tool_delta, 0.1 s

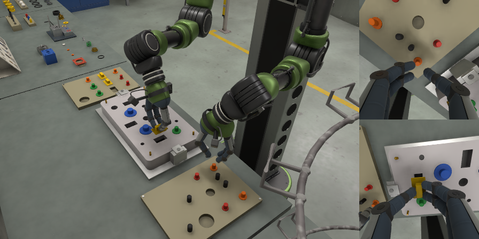R -60 570 669, 0 100 0, -57 0 82, 8, tips 0 -13 145, 12 13 147, -12 12 146. L 102 608 581, 1 100 0, -96 1 27, 15, tips 0 17 145, 12 -16 146, -12 -16 146. Base. Camera 668, 0 64 77, 100 0 0

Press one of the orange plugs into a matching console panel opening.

R500500522500500502492t500504498i500496499m500496498 L500501526500500500501t500500500i500499500m500499501 B500500500
